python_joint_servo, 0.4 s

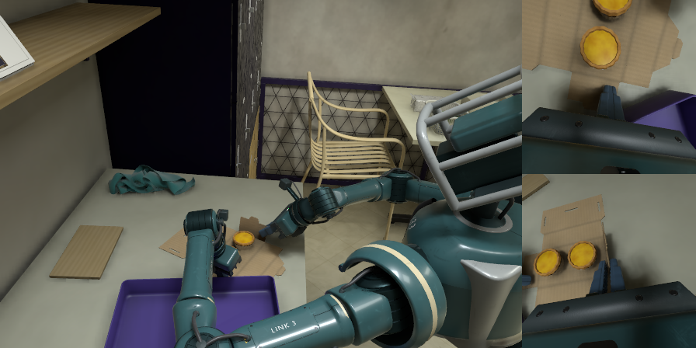R joints 75 2 -80 99 -146 83 68, 484 138 34, 65 31 -70, 42 -91 -1, 7. L joints 65 78 -60 113 -82 79 -33, 418 315 17, 14 -32 -94, -91 -41 0, 0. Torso joints 250. Base. Camera -232 721 735, 69 -53 -49, -59 -80 4
right.servo_j([1.303, 0.041, -1.402, 1.726, -2.550, 1.446, 1.180])
right.gripper.move(0.007)
left.servo_j([1.126, 1.362, -1.053, 1.966, -1.425, 1.377, -0.578])
left.gripper.move(0.000)
torso.move(0.250)
base.move(0.000, 0.000, 0.000)

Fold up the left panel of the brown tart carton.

right.servo_j([1.299, 0.039, -1.405, 1.716, -2.545, 1.442, 1.176])
right.gripper.move(0.010)
left.servo_j([1.125, 1.361, -1.054, 1.966, -1.425, 1.376, -0.578])
left.gripper.move(0.001)
